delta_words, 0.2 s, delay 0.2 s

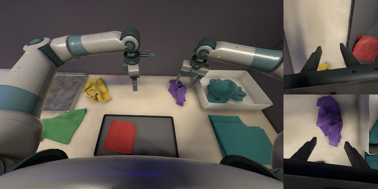R 281 510 433, 1 100 7, 95 1 -33, 92. L -43 459 386, 0 100 0, 14 0 -99, 60. Base. Camera 677, 0 83 56, 100 0 0

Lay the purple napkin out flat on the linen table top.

R left 9 down 16 near 2 tipnear 1 cw 20 tipleft 1 close 11 L near 1 B500500500
